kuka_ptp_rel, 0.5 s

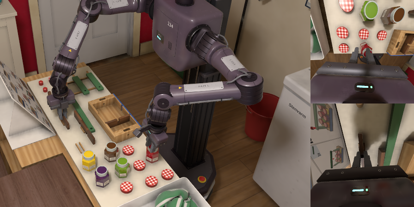R joints 94 7 -126 59 -60 21 56, 591 -92 45, 0 0 -100, -100 0 0, 9. L joints 121 78 -129 116 -74 9 -53, 394 331 139, 0 -18 -98, 1 -98 18, 22. Torso joints 692. Base. Camera 1030 1237 1280, -44 -63 -64, -85 53 7

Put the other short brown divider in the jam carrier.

R: PTP_REL {A1 4.74, A2 2.48, A3 1.56, A4 7.18, A5 -2.17, A6 -0.28, A7 -2.14}
R: GRIP(0.0)
L: PTP_REL {A1 0.04, A2 0.24, A3 0.01, A4 0.23, A5 -0.08, A6 -0.13, A7 0.01}
